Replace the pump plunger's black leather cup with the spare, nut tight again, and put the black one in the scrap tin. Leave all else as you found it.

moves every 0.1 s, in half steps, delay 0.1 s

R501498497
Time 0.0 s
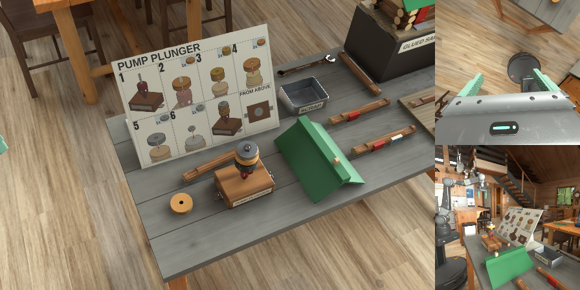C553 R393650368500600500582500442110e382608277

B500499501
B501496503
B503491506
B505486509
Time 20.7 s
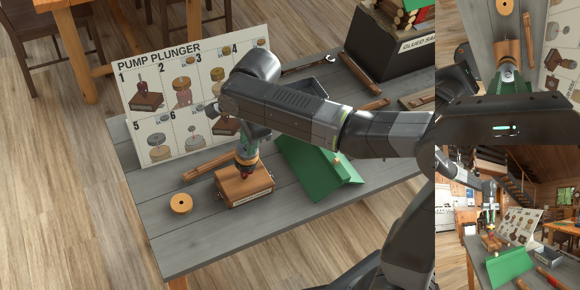C553 R521693392500600500473500596027e584606331

R500500500500606500500
R502500499500608500500
R502500499500608500500
R502498499500608500500
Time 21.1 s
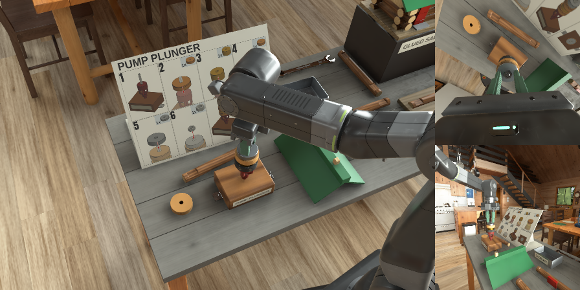C553 R521693392500600500551500586027e584607331

R502498499500608500500
R500500500500608500500
R502500499500608500500
R502498499500608500500
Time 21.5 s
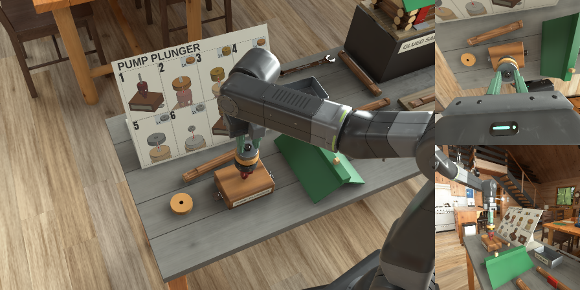C553 R521693392500600500597500523027e584607331

R502498499500608500500
R500500500501608502500
R500500500501608502500
R502498499500608500500
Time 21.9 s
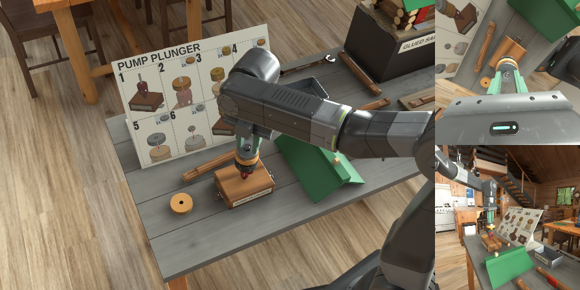C553 R521693392500600500584500446027e584607331

R502498499500608500500
R502500499500600500500
R502500499500564500500
hold
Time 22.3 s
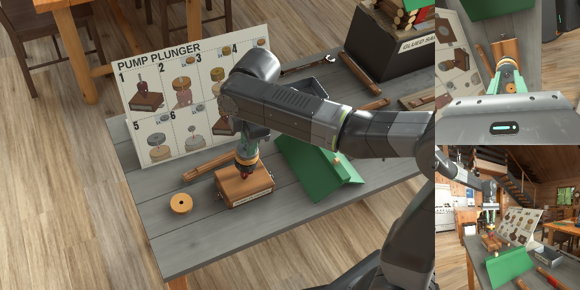C553 R521693392500600500521500402027e584607331

hold
R502498499500500500473
hold
hold
hold
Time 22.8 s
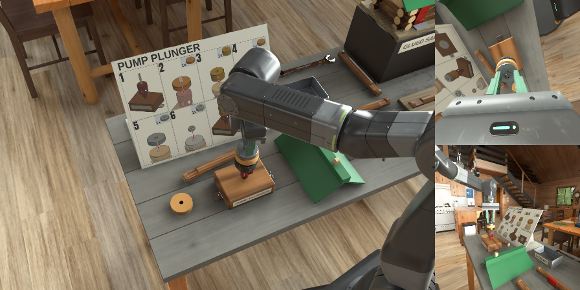C553 R521693392500600500511500401027e584607331

hold
hold
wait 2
R502500499500454500500
R502500499500410500500
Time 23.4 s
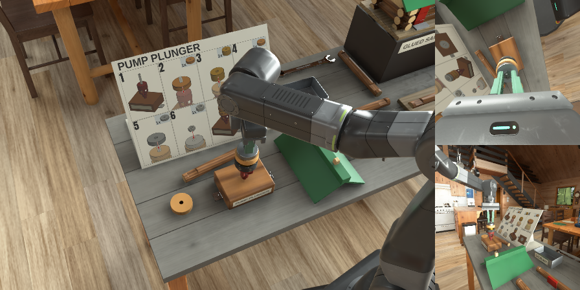C553 R521692393500600500514500401016e584607331

R502500499500394500500
R501500497500392500500
R501500497500392500500
R501500497500392500500
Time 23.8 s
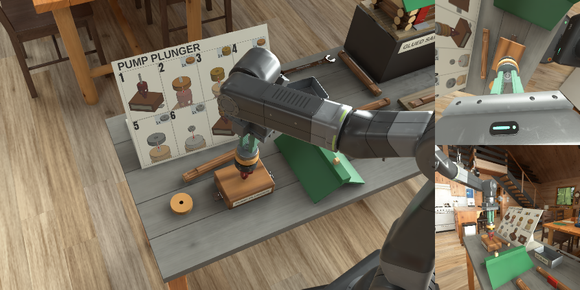C553 R521692393500600500581500441016e584607331

R503500496500392500500
R503500496500392500500
R503500496499392498500
R503500496499392498500
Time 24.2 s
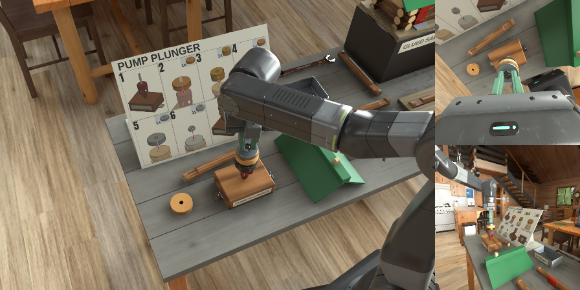C553 R520692393500600501599500517016e584606331

R503500496499392498500
R504500498499392498500
R504500498499392498500
R504500498499392498500
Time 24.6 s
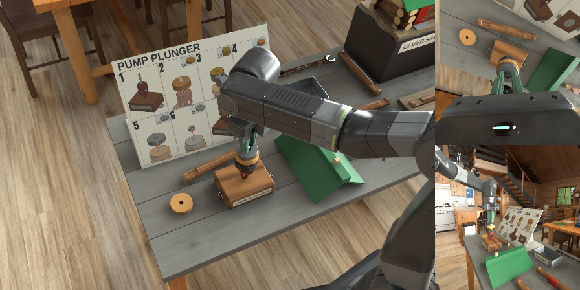C553 R520692393500600500556500583016e584607331

R504500498500392500500
R504500498500392500500
R504500498499392498500
R504500498499392498500
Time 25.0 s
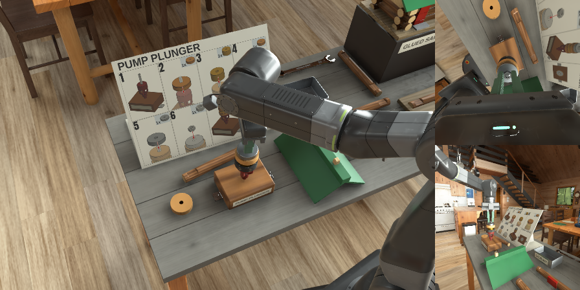C553 R520692392500600500479500598016e584607331

R504500498500392500500
R504500500500392500500
R504500500500392500500
R504500500500392500500
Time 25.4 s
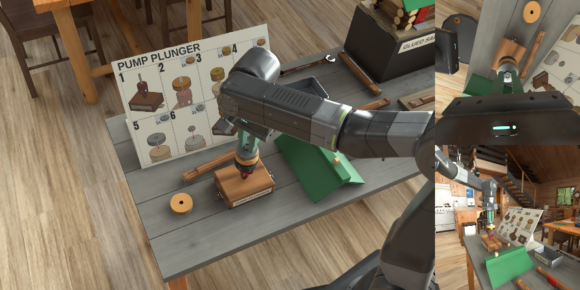C553 R520692392500600500415500552016e584607331

R504500500500392500500
R503500501500392500500
R503500501500394500500
R503500501500400500515
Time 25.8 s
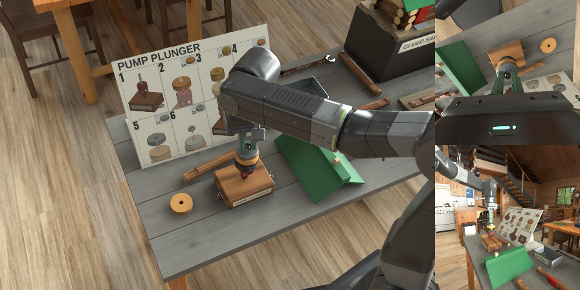C553 R521692392500600500403500475016e584607331

R503500501500436500511
hold
hold
hold
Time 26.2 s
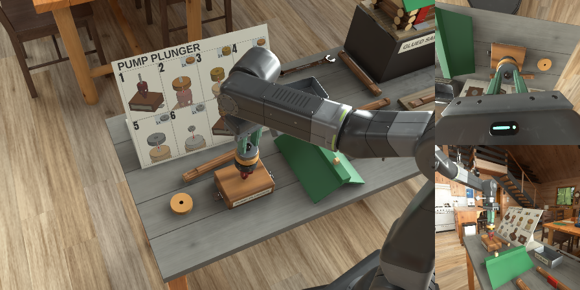C553 R521692392500600500419500441027e584607331

hold
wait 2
R501498497500544500500
R501498497500588500500
R502498499500606500500
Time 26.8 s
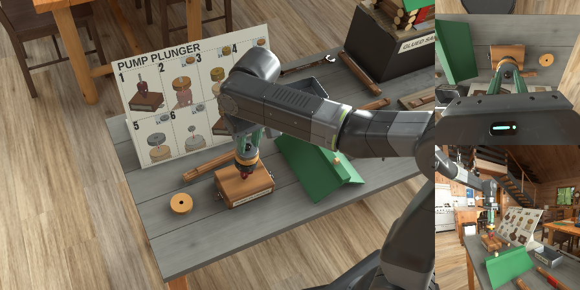C553 R521692392500600500408500460027e584607331

R501500502502608499500
R500500500502608499500
R501500497500608500500
R502498499500608500500
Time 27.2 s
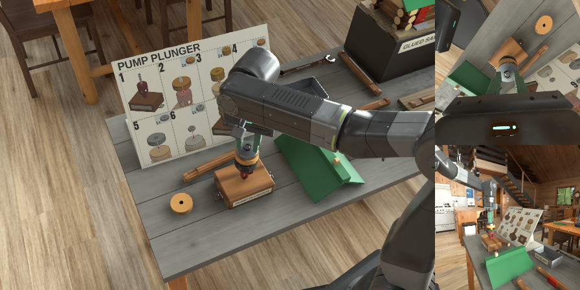C553 R521692392500600500408500538027e584607331

R503498501500608500500
R502500499500608500500
R502500499500608500500
R500500500500608500500
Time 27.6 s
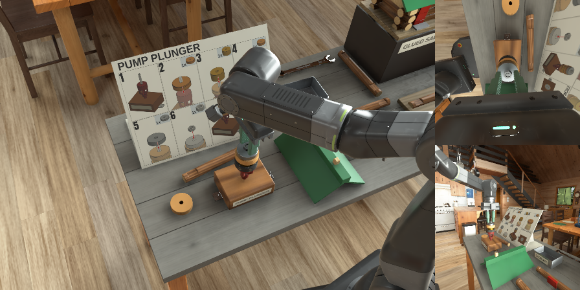C553 R521692392500600500464500593027e584607331

R500498500500608500500
R502498499500608500500
R502498499500608500500
R502500499500608500500
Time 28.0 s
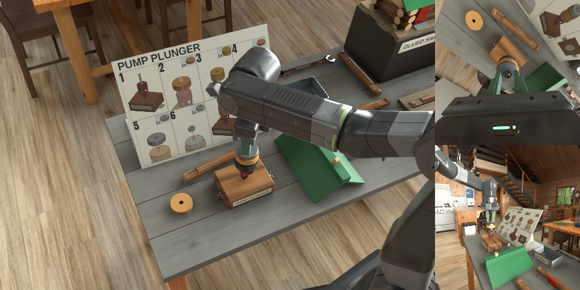C553 R521692392500600500542500591027e584607331

R502500499500608500500
R502500499500608500500
R502498499500608500500
R502498499500608500500
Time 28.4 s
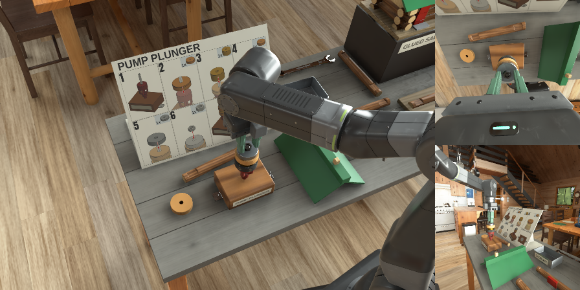C553 R521692392500600500595500532027e584607331

R500500500500608500500
R500500500500608500500
R502500499500608500500
R502498499500608500500
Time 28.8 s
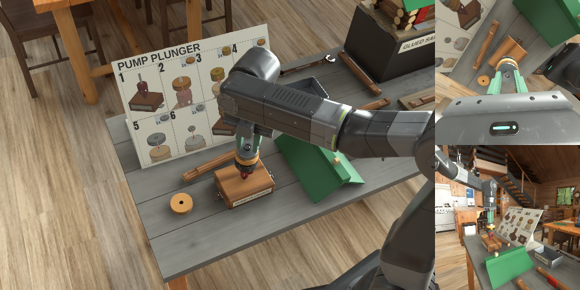C553 R521692392500600500589500454027e584607331

R502498499500606500500
R502500499500606500500
R502500499502600499500
R500498500502564499500
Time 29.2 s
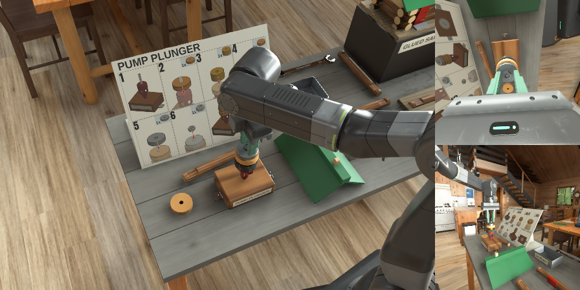C553 R521692392500600499530499405027e584607331

R500498500500524500500
R502500499
R502500499501500502473
hold
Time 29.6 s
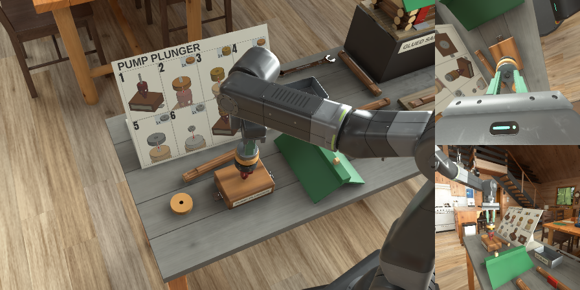C553 R521692392500600500511500401027e584607331

hold
hold
hold
hold
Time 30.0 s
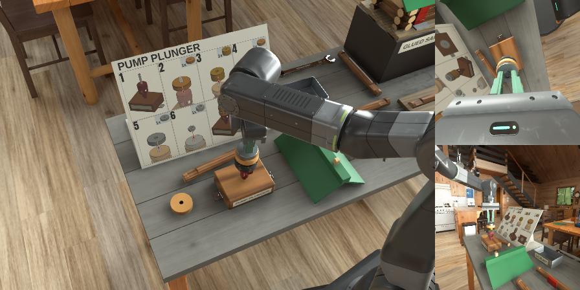C553 R521692393500600500511500401016e584606331

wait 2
R502498499500454500500
R502498499500410500500
R502498499500394500500
R502498499499392498500
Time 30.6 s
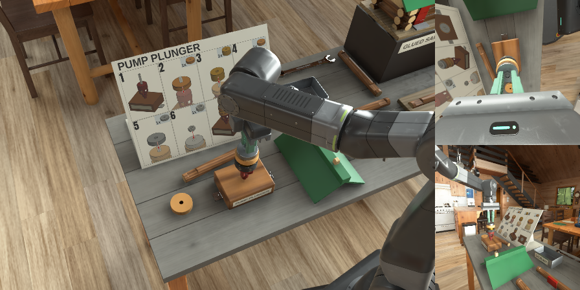C553 R521692393500600500542500409016e584606331

R501498497499392498500
R501498497500392500500
R503498496500392500500
R503498496500392500500
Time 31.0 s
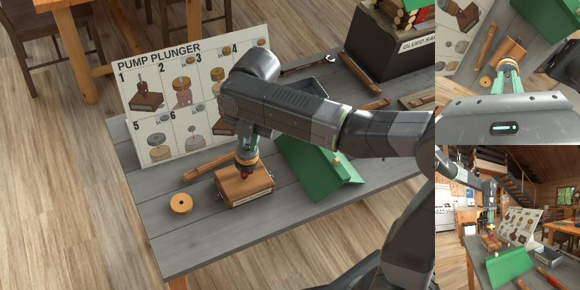C553 R521692393500600500595500467016e584607331

R504498498500392500500
R504498498499392498500
R504498498499392498500
R504498498500392500500
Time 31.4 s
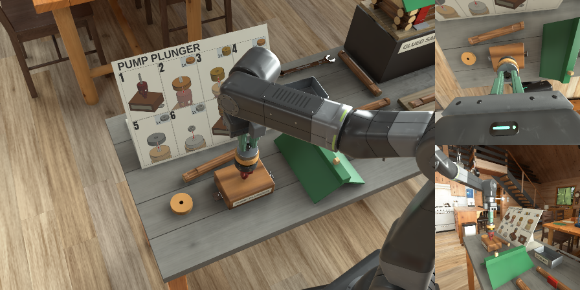C553 R520692393500600500589500546016e584607331

R504498498500392500500
R504498498500392500500
R504498498500392500500
R504498498499392498500
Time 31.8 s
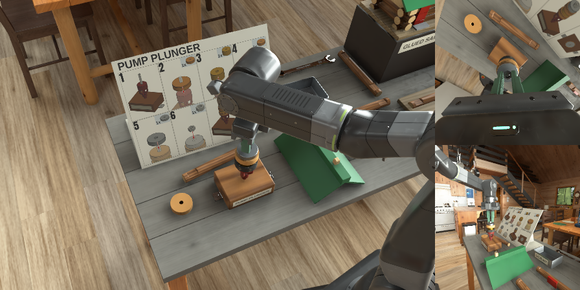C553 R520692393500600500529500596016e584606331

R504498498499392498500
R504498498500392500500
R504498498500392500500
R504498498500392500500
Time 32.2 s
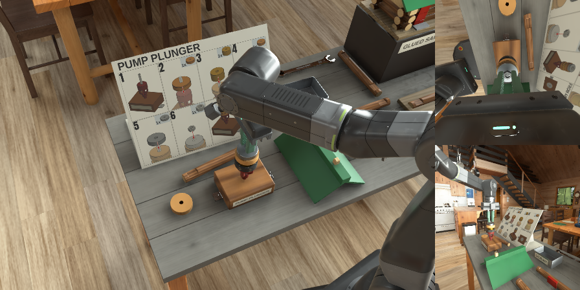C553 R520692392500600500451500587016e584607331

R504498500500392500500
R504498500500394500500
R504498500500394500500
R502498499500392500500
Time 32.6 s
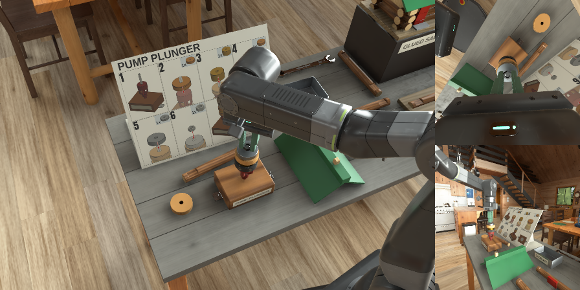C553 R520692392500600500403500525016e584607331

R502498499500392500500
R502498499500398500515
R502500499500436500511
hold
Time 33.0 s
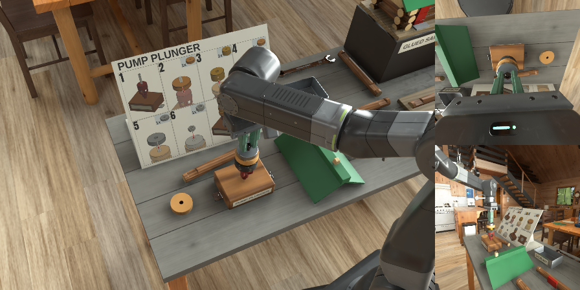C553 R521692392500600500414500449016e584607331

hold
R502498499500500500500
hold
hold
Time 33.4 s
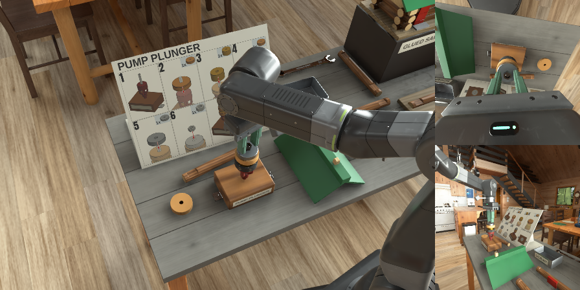C553 R521692392500600500420500441027e584607331

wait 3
R502500499500544500500
R502500499500590500500
R500500500500608500500
R500498500500608500500
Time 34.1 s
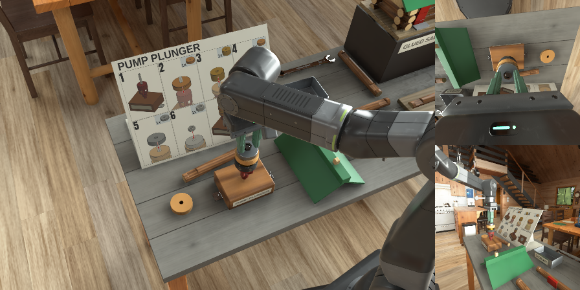C553 R521692392500600500405500469027e584607331

R502498499500608500500
R503500501502608499500
R503500501502608499500
R502500499500608500500
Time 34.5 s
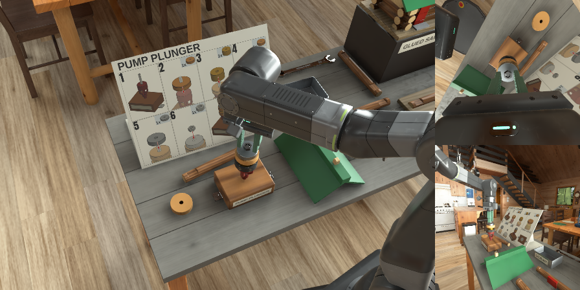C553 R521692392500600500412500548027e584607331

R501498497500606500500
R502498499500606500500
R500498500500608500500
R500500500500608500500
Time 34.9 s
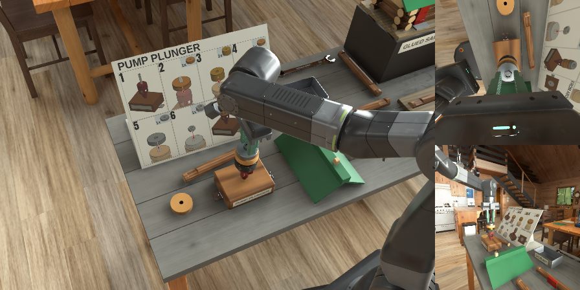C553 R521692392500600500473500596027e584607331

R502500499500608500500
R502500499500608500500
R502498499500608500500
R502498499500608500500
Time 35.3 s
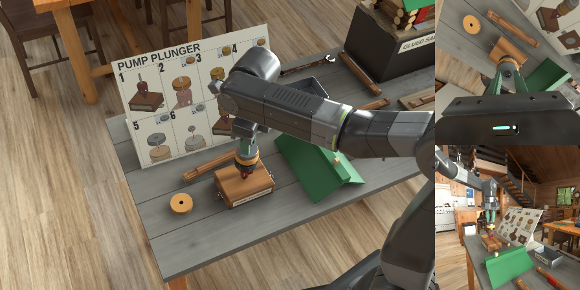C553 R521692392500600500551500586027e584607331

R502500499500608500500
R502500499500608500500
R500500500500608500500
R500498500500608500500
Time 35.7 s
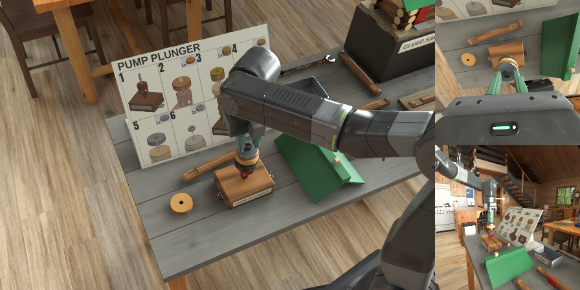C553 R521692392500600500597500523027e584607331

R502498499500608500500
R502498499500608500500
R502500499502608499500
R502500499502608499500
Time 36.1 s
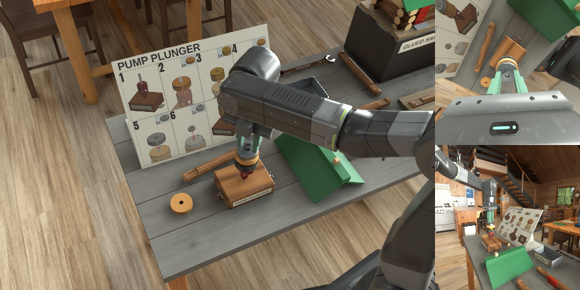C553 R521692392500600499584499446027e584607331

R502500499501608502500
R502498499501600502500
R502498499500562500500
R500498500500522500500
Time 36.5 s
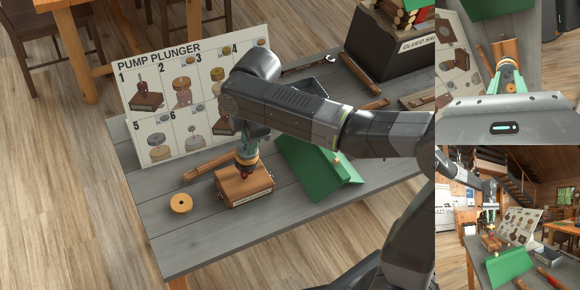C553 R521692392500600500521500402027e584606331

R500500500500504500500
R502500499500500500473
hold
hold
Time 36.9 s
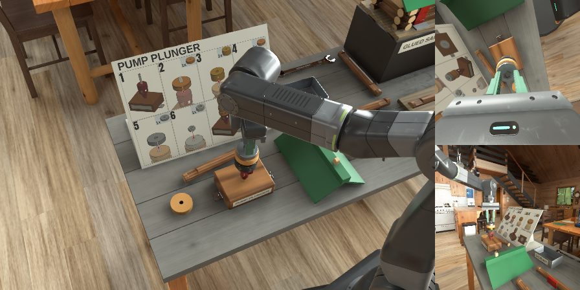C553 R521692392500600500511500401027e584607331

hold
hold
hold
R502498499500456500500
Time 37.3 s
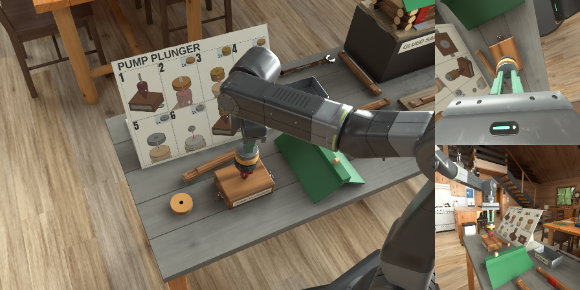C553 R521692392500600500511500401016e584607331

R502498499500410500500
R501498497500394500500
R501498497500394500500
R501498497500392500500
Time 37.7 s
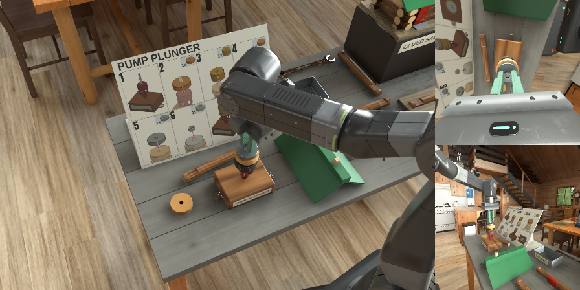C553 R521692393500600500567500426016e584607331

R501498497500392500500
R503498496500392500500
R503498496500392500500
R503498496499392498500
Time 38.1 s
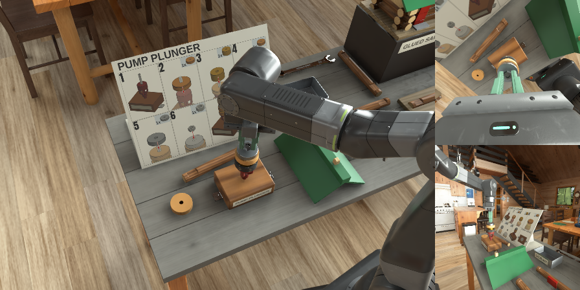C553 R521692393500600501600500497016e584606331

R503498496499392498500
R503498496499392498500
R504498498499392498500
R504498498499392498500
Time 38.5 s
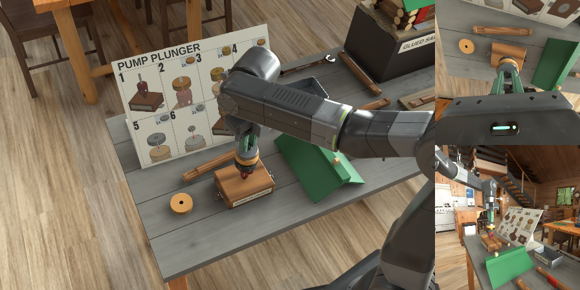C553 R520692393500600500572500570016e584606331

R504498498500392500500
R504498498500392500500
R504498498499392498500
R504498498499392498500
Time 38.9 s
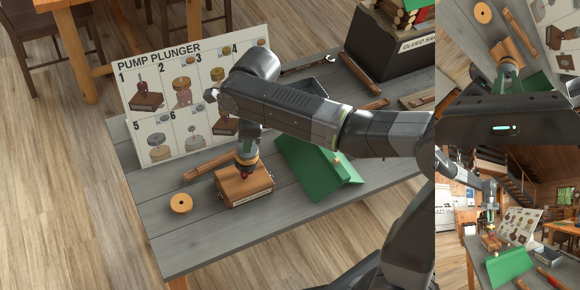C553 R520692392500600500499500600016e584606331

R504498498500392500500
R504498498500392500500
R504498500500392500500
R504498500500392500500
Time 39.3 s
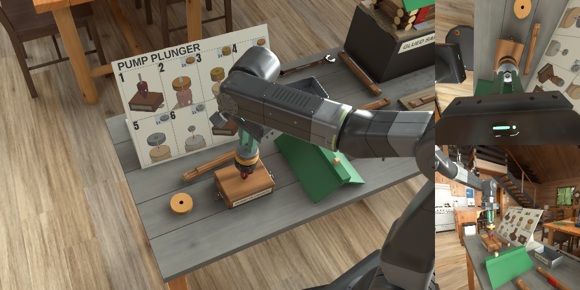C553 R520692392500600500427500569016e584607331

R504498500500392500500
R504498500500392500500
R503498501500392500500
R503498501500392500500
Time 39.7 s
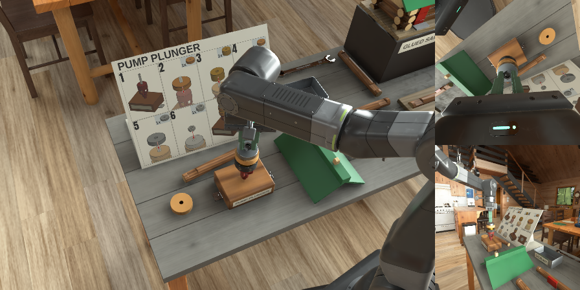C553 R521692392500600500400500495016e584607331

R503498501500400500515
R503498501500438500511
R502498499500478500500
R502498499500496500500
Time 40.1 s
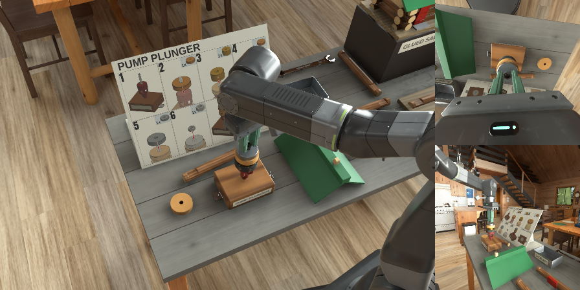C553 R521692392500600500419500441030e584607331

hold
hold
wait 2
R502500499500544500500
R502500499500590500500
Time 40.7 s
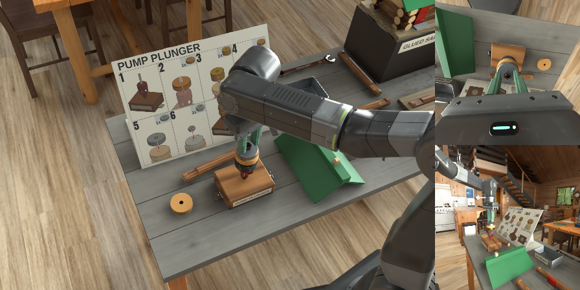C553 R521691392500600500417500444027e584607331

R500500500500608500500
R500500500502608499500
R502500499502608499500
R502498499500608500500
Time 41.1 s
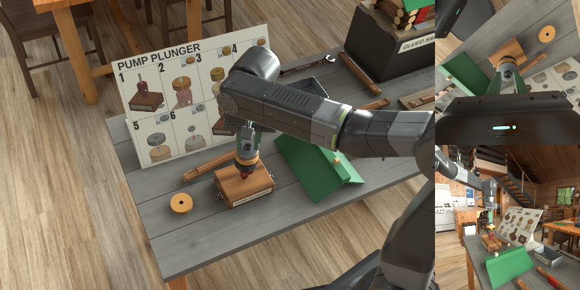C553 R521692392501600500402501519027e584607331

R502498499501608502500
R502500499500608500500
R502498499500608500500
R500498500500608500500
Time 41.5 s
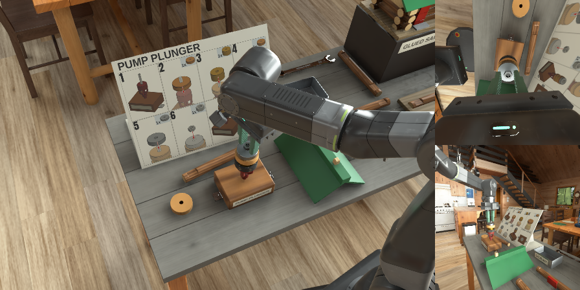C553 R521692392500600500446500584027e584606331

R502498499500608500500
R502500499500608500500
R502500499500608500500
R500500500500606500500
